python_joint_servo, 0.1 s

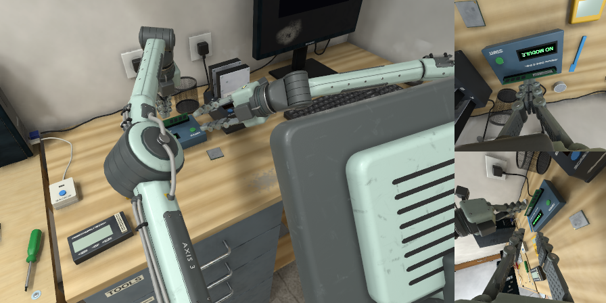R joints 117 43 -109 111 -115 31 -30, 651 -5 143, 67 56 -48, -47 -19 -86, 26. L joints 111 -2 -125 29 -57 77 26, 797 55 100, 32 0 -95, 0 100 0, 0. Torso joints 205. Camera 97 219 579, 66 -33 -68, -48 -88 -4
right.servo_j([2.037, 0.747, -1.910, 1.944, -2.014, 0.546, -0.526])
right.gripper.move(0.026)
left.servo_j([1.944, -0.036, -2.181, 0.506, -1.001, 1.336, 0.455])
left.gripper.move(0.000)
torso.move(0.205)

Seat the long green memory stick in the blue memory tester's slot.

right.servo_j([2.037, 0.747, -1.910, 1.943, -2.013, 0.545, -0.526])
left.servo_j([1.937, -0.033, -2.182, 0.514, -1.004, 1.324, 0.455])
